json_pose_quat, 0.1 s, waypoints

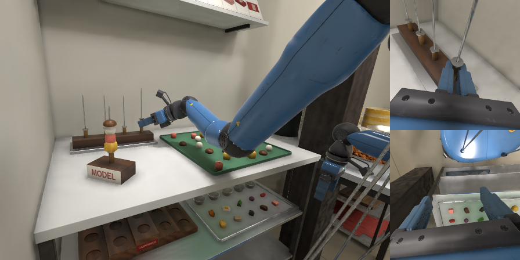R 192 -224 756, 7 0 -100, 0 100 0, 94. L 775 217 925, 72 56 -42, 62 -79 0, 13. Camera -2 560 1129, 75 -61 -26, -62 -78 6
{"right": {"position": [0.192, -0.224, 0.756], "rotation": [0.036, -0.001, 0.999, 0.000], "gripper": 0.094}, "left": {"position": [0.775, 0.217, 0.925], "rotation": [0.175, -0.795, -0.276, -0.511], "gripper": 0.013}}

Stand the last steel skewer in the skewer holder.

{"right": {"position": [0.192, -0.225, 0.757], "rotation": [0.039, -0.001, 0.999, 0.000]}, "left": {"position": [0.776, 0.219, 0.925], "gripper": 0.000}}
